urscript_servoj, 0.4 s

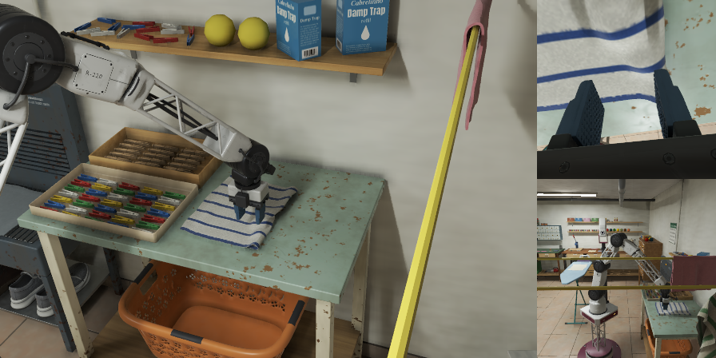R joints -18 14 15 107 0 44 -24, 739 236 929, 1 0 -100, 67 -74 0, 48. Camera 327 -921 1830, 32 78 -54, 91 -40 -4
servoj([-0.3172, 0.2369, 0.2542, 1.8706, 0.0019, 0.7717, -0.4212])
rq_move(124)

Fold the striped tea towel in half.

servoj([-0.2870, 0.2228, 0.2624, 1.8901, 0.0010, 0.7650, -0.4976])
